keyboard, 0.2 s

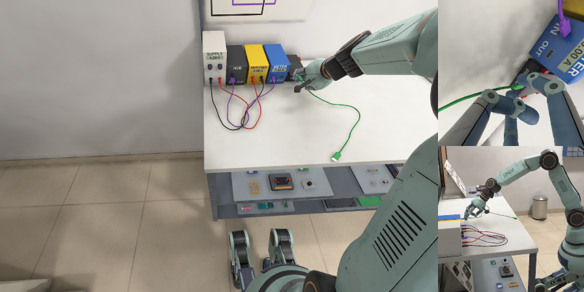R 314 413 557, -5 77 64, -6 -64 76, 29, tips 0 28 103, 16 10 146, -17 10 147. Base. Camera 451, 0 84 55, 100 0 0

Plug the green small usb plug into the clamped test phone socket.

> s2 e1 x1
